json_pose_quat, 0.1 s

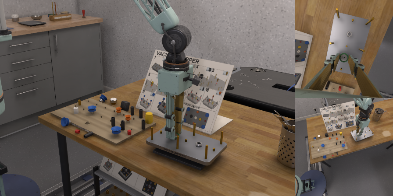R 884 370 82, 0 0 -100, 17 -98 0, 41. Base. Camera 1532 -523 650, -61 70 -37, 75 66 0
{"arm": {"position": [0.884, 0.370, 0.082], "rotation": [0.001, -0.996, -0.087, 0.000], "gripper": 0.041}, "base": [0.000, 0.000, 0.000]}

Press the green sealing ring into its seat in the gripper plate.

{"arm": {"position": [0.884, 0.370, 0.079], "gripper": 0.031}}
